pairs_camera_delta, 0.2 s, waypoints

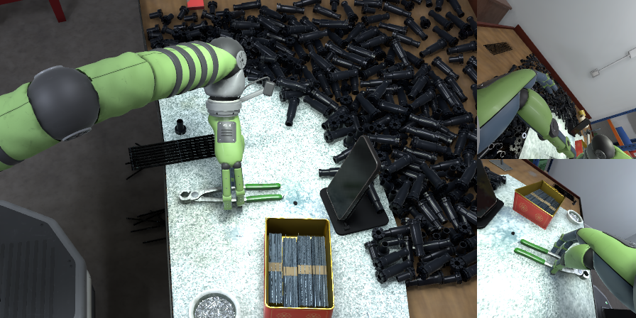R -13 42 1426, 0 62 78, -1 78 -62, 32, tips 15 44 146, 31 90 146, 8 92 146. L -99 -399 1490, 48 76 -45, -86 30 -42, 118, tips 15 27 141, 23 -110 144, 6 -110 144. Camera 1921, 0 -62 -78

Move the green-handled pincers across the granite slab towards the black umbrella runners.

R: position x=+3 y=-19 z=-17 rotation rx=+0.5 ry=-1.5 rz=-1.7 grip=-15 thumb thumb_x=+4 thumb_y=+30 thumb_z=-8 index index_x=-2 index_y=-17 index_z=-1 middle middle_x=-1 middle_y=-15 middle_z=-1 | L: rotation rx=+0.1 ry=+0.0 rz=+0.0
